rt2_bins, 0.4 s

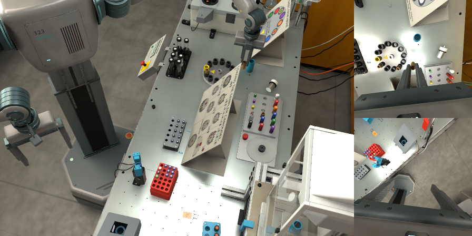R 493 -170 1304, 0 0 -100, 0 -100 0, 128. L 267 756 1055, 0 0 -100, 67 74 0, 15. Base. Camera 1128 -26 2254, -50 24 -83, 44 90 0

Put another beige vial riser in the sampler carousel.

0 128 128 128 128 128 128 0 85 129 102 128 128 128 255 128 128 128
